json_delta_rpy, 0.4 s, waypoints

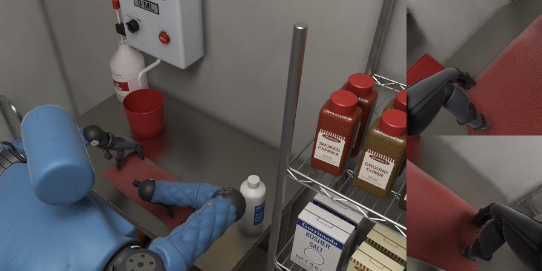R 427 32 920, 1 -4 -100, 99 -15 2, 56, tips 17 10 123, 27 83 125, 6 83 125, -16 83 121. L 474 337 921, 0 0 -100, -98 21 0, 82, tips 17 3 124, 28 -96 125, 6 -96 124, -17 -96 121. Camera -200 -662 2116, 55 49 -68, 64 -77 -4

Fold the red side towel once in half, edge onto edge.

{"right": {"position": {"x": -3.0, "y": 0.2, "z": -5.1}, "thumb": {"thumb_x": -0.7, "thumb_y": 0.1, "thumb_z": 0.1}, "index": {"index_x": 0.4, "index_y": 0.2, "index_z": 0.0}, "middle": {"middle_x": 0.0, "middle_y": 0.2, "middle_z": 0.0}, "ring": {"ring_x": -0.4, "ring_y": 0.1, "ring_z": 0.0}}, "left": {"position": {"x": 2.1, "y": -0.2, "z": -7.4}, "rotation": {"roll": 0.1, "pitch": -0.1, "yaw": 0.0}, "thumb": {"thumb_x": 0.0, "thumb_y": 0.1, "thumb_z": -0.7}, "index": {"index_x": -0.1, "index_y": -0.2, "index_z": 0.0}, "middle": {"middle_x": 0.0, "middle_y": -0.1, "middle_z": 0.0}, "ring": {"ring_x": -0.2, "ring_y": 0.2, "ring_z": 0.0}}}
